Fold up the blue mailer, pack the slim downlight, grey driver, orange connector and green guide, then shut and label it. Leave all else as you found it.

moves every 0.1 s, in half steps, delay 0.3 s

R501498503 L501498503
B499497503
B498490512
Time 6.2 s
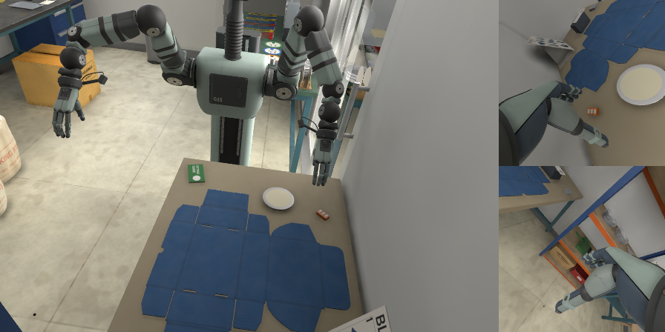C539 R381650469500600500490500401081t513490603i518589604m503589605r489590602e436579517 L574672460500600500511500599081t513510603i518411604m503411605r489410602e556570520

B496479525
B494468538
B492458549
B490449558
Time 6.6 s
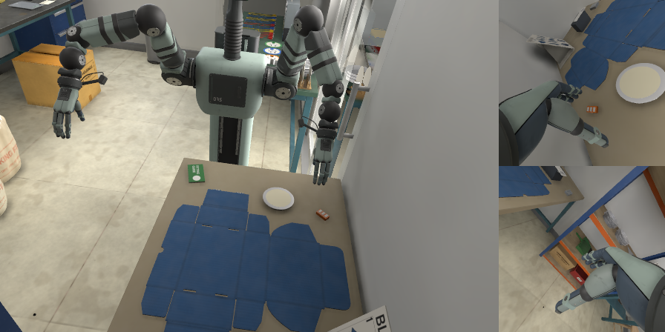C539 R382649466500600500493500400081t513490603i518589604m503589605r489590602e434579516 L575672463500600500507500600081t513510603i518411604m503411605r489410602e554570524

B490442567
L497500501 B490438573
B490434577
B489432579
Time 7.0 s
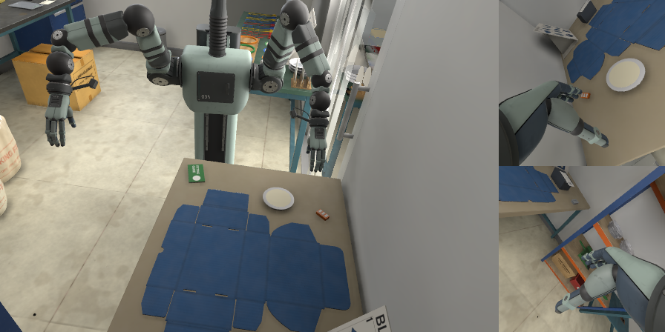C539 R380650454500600500509500400081t513490603i518589604m503589605r489590602e424579512 L571671483500600500491500600081t513510603i518411604m503411605r489410602e542570539

B489432579
B489434577
B490437574
B490444566
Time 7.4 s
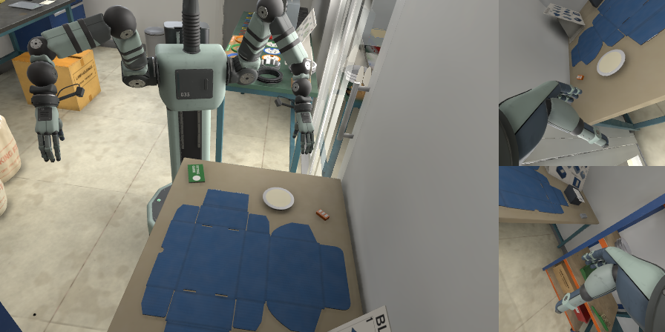C539 R382650438500600500529500404081t513490603i518589604m503589605r489590602e415579505 L564672504500600500471500596081t513510603i518411604m503411605r489410602e527570551

B491451558
B492459548
B494468538
B496479525
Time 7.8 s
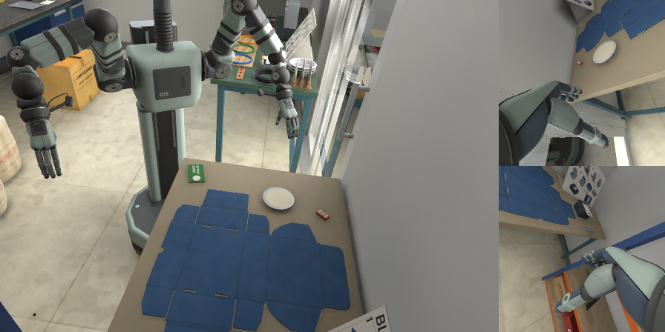C539 R388650421500600500549500413081t513490603i518589604m503589605r489590602e405579492 L550671526500600500451500587081t513510603i518411604m503411605r489410602e501570565

B498490512
B500494507
B503489512
B507478524
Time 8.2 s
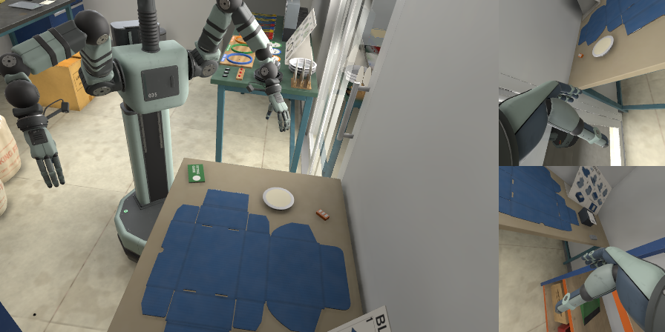C539 R391650416500600500556500417081t513490603i518589604m503589605r489590602e402579488 L544671533500600500444500583081t513510603i518411604m503411605r489410602e493570568

B511466536
B514457547
B517449556
B520443562
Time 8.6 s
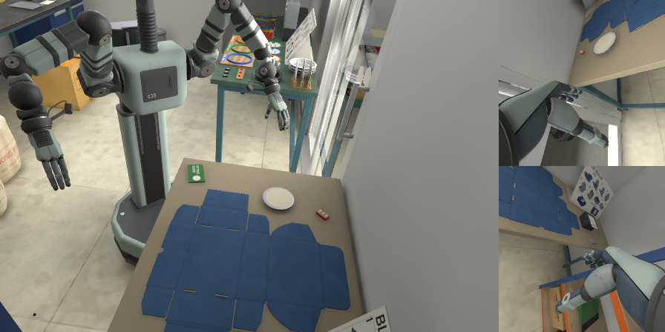C539 R396649411500600500560500420081t513490603i518589604m503589605r489590602e402579484 L543672536499600500440500580081t513510603i518411604m503411605r489410602e489570567

B523437568
R500500500 B523436571
L498498499 B523435573
B523436571
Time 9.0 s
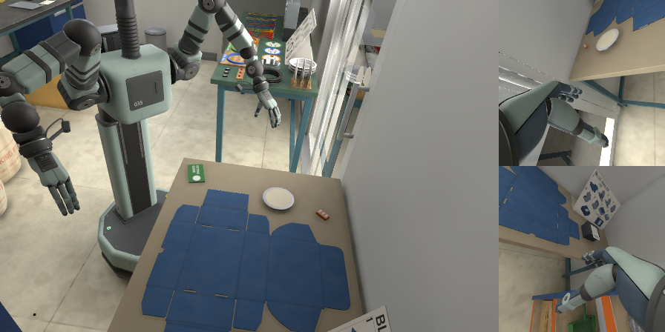C539 R409650391500600500573500431081t513490603i518589604m503589605r489590602e404579466 L534672538500600500427500569081t513510603i518411604m503411605r489410602e477570562

B522438568
B520444562
B517450555
B514459545
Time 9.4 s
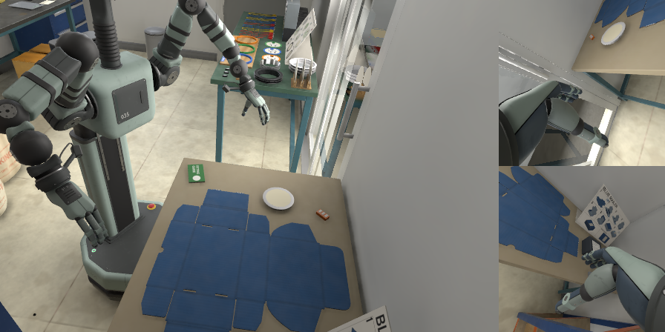C539 R431650369500600500585500448081t513490603i518589604m503589605r489590602e410579442 L522671539500600500415500552081t513510603i518411604m503411605r489410602e462570551

B511468535
B507478524
B503489512
hold
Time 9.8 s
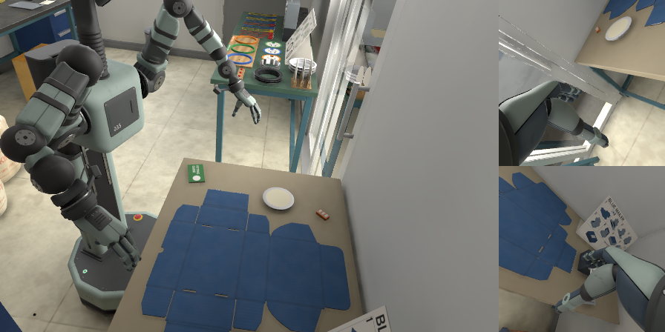C539 R450650357500600500592500461081t513490603i518589604m503589605r489590602e419579425 L514671539500600500408500539081t513510603i518411604m503411605r489410602e452570541

hold
hold
hold
hold
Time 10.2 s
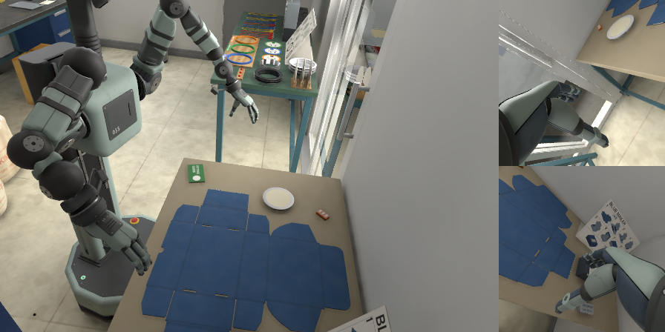C539 R454650355500600500593500464081t513490603i518589604m503589605r489590602e422579420 L512671539500600500407500536081t513510603i518411604m503411605r489410602e449570538

hold
hold
hold
Lt501500500i500499500
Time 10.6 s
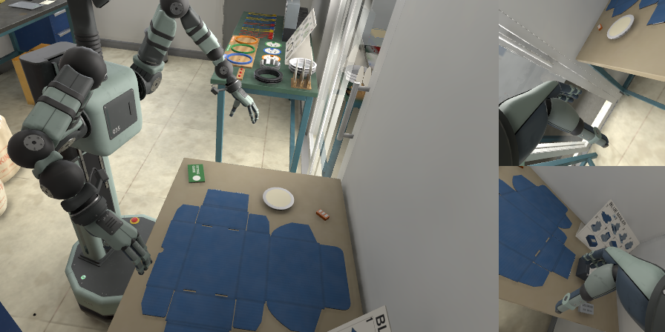C539 R454650355500600500593500464081t513490603i518589604m503589605r489590602e421579420 L512672539500600500407500536081t513510603i518411604m503411605r489410602e449570538

Lt520487502i501492497m500496499r500499500
Lt544462495i502484491m500486497r499492497
Lt548438479i504471480m500470489r498483492
Lt525425463i504474479m500472487r497479489
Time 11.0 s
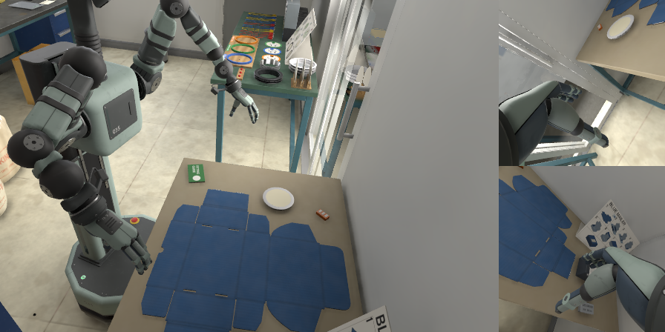C539 R454650355500600500593500464081t513490603i518589604m503589605r489590602e421579420 L512672539500600500407500536081t514510604i518411604m503410605r489410602e449570537

Lt495437464i503484485m500480488r497479485
Lm500491492
Lt485484492m500493493r499491491
Lt491494498
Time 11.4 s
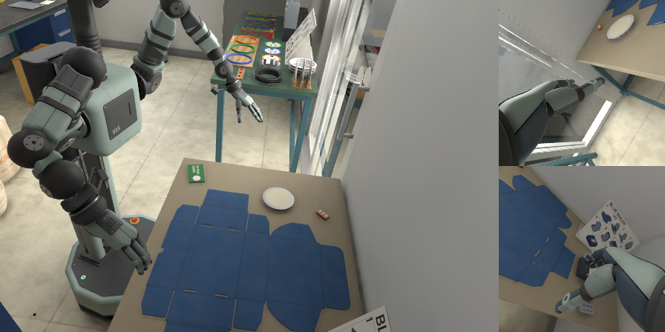C539 R454650355500600500593500464081t513490603i518589604m503589605r489590602e421579420 L512672539500600500407500536045t568440578i522384586m503380594r487390593e449570537

Rt501500500i500501500 Lt494497499
Rt520513502i501508497m500504499r500501500 Lt496498499
Rt544538495i502516491m500514497r499508497
Rt549562479i504529480m500530489r498517492
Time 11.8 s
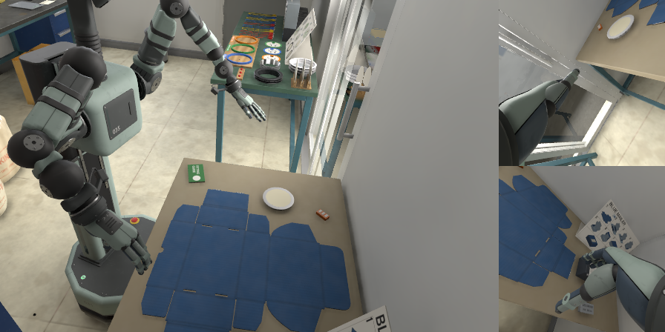C539 R454650355500600500593500464081t513490603i518589604m503589605r489590602e421579420 L512672539500600500407500536024t548414563i522382585m503371586r485378582e449570538

Rt525575463i504526479m500528487r496526484
Rt495563464i503516485m500520488
Rt482537478m500509492
Rm501507493r499507493
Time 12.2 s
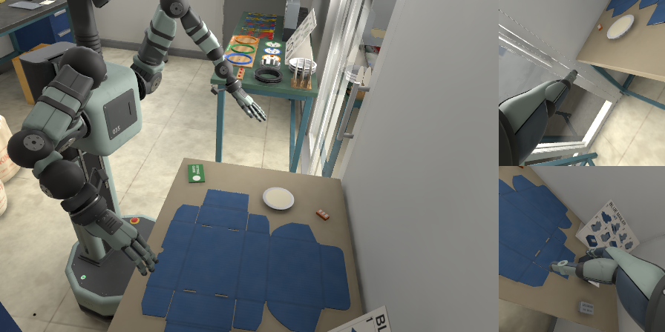C539 R454650355500600500593500464055t568548585i521614589m503617596r487607594e421579420 L512672539500600500407500536023t546413563i522382585m503371586r485378582e449570538

Rt491506498
R504504500500502500500t495503500r500503497 L499502506502504501500
R522522501501506503500t496502500 L498514520504518505500i500497497
R541538500502508504500 L498526520505530507500
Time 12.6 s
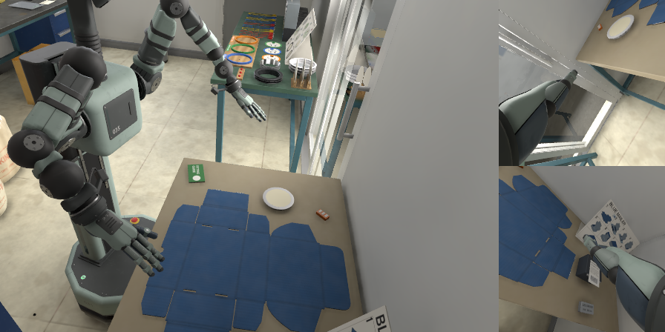C539 R454650355500600500593500464026t551584564i522618585m504627587r485620584e421579420 L512672539500600500407500536023t546413563i522382585m503371586r485378582e449570538

R549546503503510506500t499501499 L500534488506534510500
R547546502503510506500 L500536447508534509500i500498497
R545544498502510504500 L498530414508530507500
R544544495502512504500 L496526399506524506500
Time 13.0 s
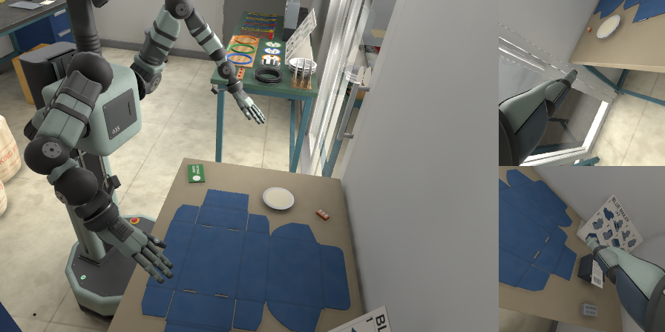C539 R461656355497600502591504459024t547587563i522618585m504629586r485622582e427583420 L512676541495600504414494551025t546413563i522380582m503371586r485378582e455573541

R545544498502512504500 L496522394504520505500i500499498
R546544501502510504500 L497520395502516504500
R547544502504510505500 L498518393502516504500
R548544500503510506500 L497518395502514504500
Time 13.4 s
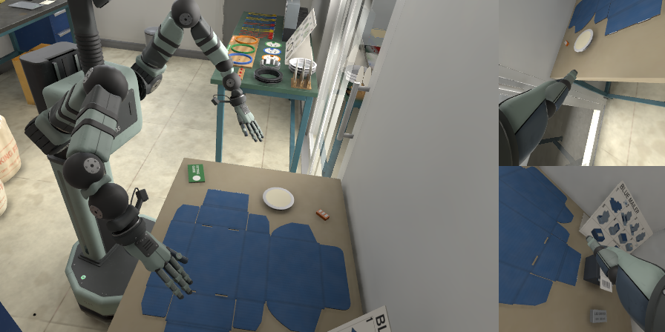C539 R471666354494600504587508452024t547587563i522618585m504629586r485622582e433590420 L512682521492599510426487566024t546413563i522381583m503371586r485378582e459576529

R547544499502510505500 L497516395502512504500
R547544502502510505500 L497516395501512503500
R547544502502512504500 L497516395501512503500e509524464
R547544502502512504500 L497516395501512503500e518524480
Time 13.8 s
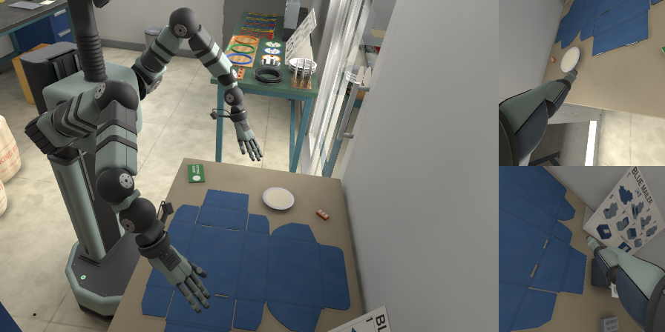C539 R480675354490599507584512447024t547587563i522618585m504629586r485622582e437595418 L512686502490599513433484572024t546413563i522381584m503371586r485378582e459579519

R547542502502510504500 L499514396501510503500e517528478
R548542500502510505500 L499514396501510503500e521532475
R547542499502510505500 L497512395502510501500e523536476
R541538500502510504500 L498508407502508501500e524536482
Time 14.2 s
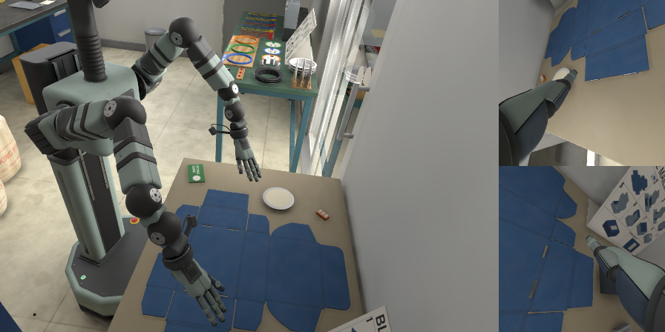C539 R490684354487599511579516441024t547587563i522618585m504629586r485622582e441603416 L512690479489598515440481578024t546413563i522381584m503371586r485378582e460584511

R522520501 L497504448
R505504503 L499500486
L498498503
hold
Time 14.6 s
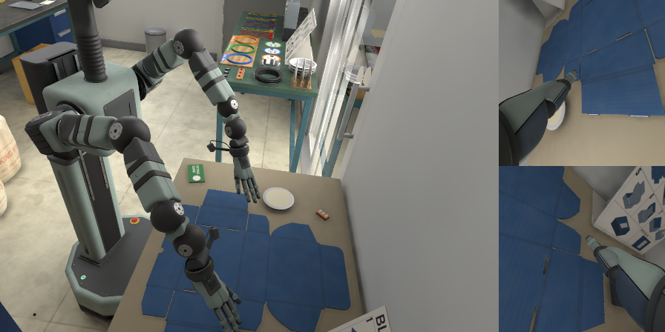C539 R500693354485598514574521436024t547587563i522618585m504629586r485622582e444614411 L511692459488598518445479581024t546413563i522381584m503371586r485378582e464590506

hold
hold
L501498503
hold
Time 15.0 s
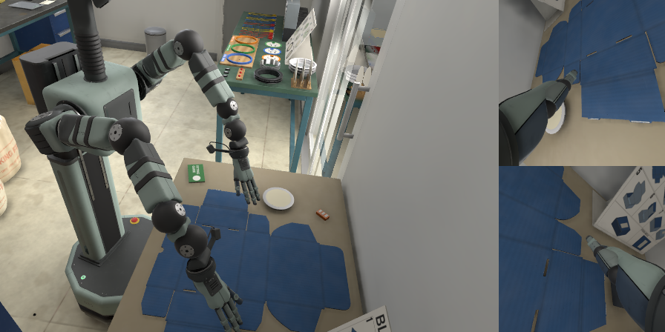C539 R500693354485598513574520436024t547587563i522618585m504629586r485622582e444614411 L511692459488598517445479581024t546413563i522381584m503371586r485378582e465591505

hold
hold
R498498503
hold
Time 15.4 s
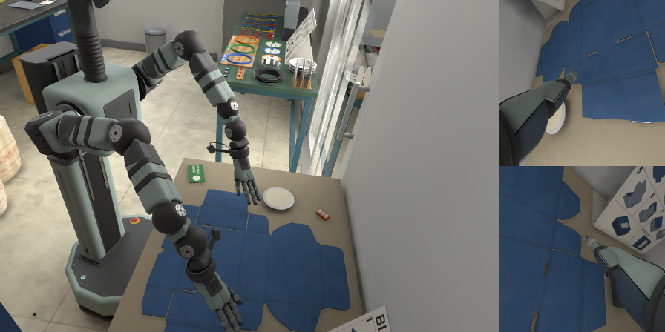C539 R500693354485598513574520436024t547587563i522618585m504629586r485622582e444615411 L512692459488598517445479581024t546413563i522381583m503371586r485378582e465591505

R496508507 L497510505
R494524510 L493526508
R493534512 L493536508
R494534510 L493536508
R493526508 L495528504
R493522508 L496522502
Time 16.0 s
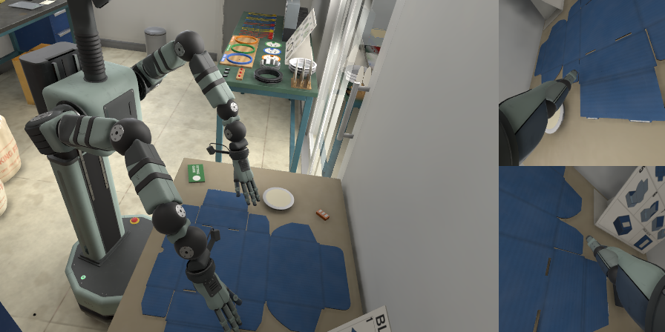C539 R499696355485598513574520436024t547587563i522618585m504629586r485622582e445616412 L511696459488598517445479581024t546413563i522381583m503371586r485378582e466593504

R496512507 L497514501i501498497
hold
Ri500502497 Li500499498
R499502502i500502497m499499501 Li500498497m501500500
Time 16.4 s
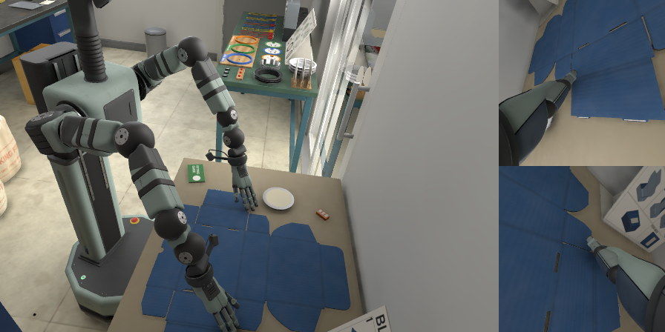C539 R498702356485598513574520436024t547587563i522618585m504629585r485622582e446618412 L510701460488598517445479581024t546413563i522381583m503371586r485378582e467596503

Ri500502496 Li500499498
R493502508 L492502498
R486504517i501503496m500498502 L483506490i500499497e503506499
R477504519i501502496 L475506488i501498497m501501501e503504502
R472502514i501502496r500501499 L469504494i502498497e502500504
